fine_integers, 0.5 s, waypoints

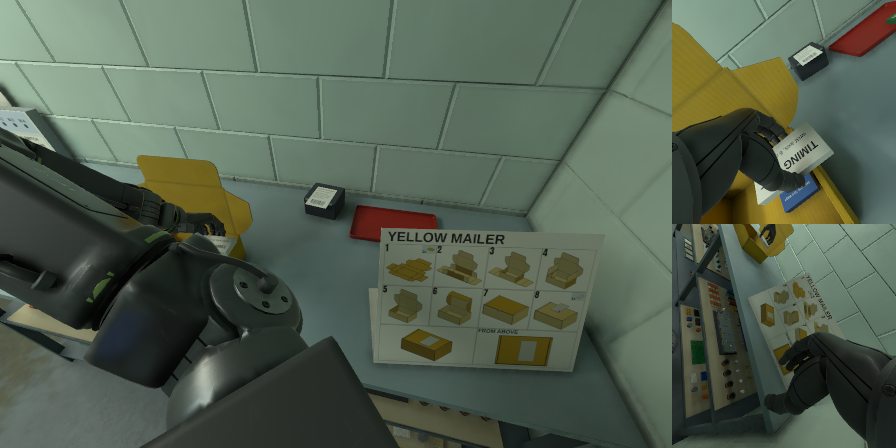R 401 -172 987, 21 14 -97, 7 99 15, 43, tips 12 12 104, 18 67 105, 3 67 105, -11 68 102, -23 70 92. L 60 623 930, 10 -10 -99, -69 -73 0, 46, tips 12 -8 105, 18 -66 105, 3 -66 105, -11 -66 102, -23 -61 91. Base. Head 59 41. Camera 94 72 1395, 39 64 -66, 86 -51 0
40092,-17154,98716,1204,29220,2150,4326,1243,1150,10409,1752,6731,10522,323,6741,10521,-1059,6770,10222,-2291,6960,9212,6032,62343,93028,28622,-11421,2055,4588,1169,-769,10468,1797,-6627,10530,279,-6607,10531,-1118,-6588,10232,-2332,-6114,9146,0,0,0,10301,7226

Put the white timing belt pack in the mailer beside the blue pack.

40092,-17123,98717,1202,29213,2126,4338,1307,1192,10407,1748,6747,10523,326,6750,10520,-1056,6786,10224,-2294,6962,9213,-3698,70799,92495,28918,-10691,2061,3101,1252,-3273,10071,1786,-5230,10317,310,-5767,10341,-1121,-6246,10197,-2352,-6099,9147,5,-6,-1,10294,7227
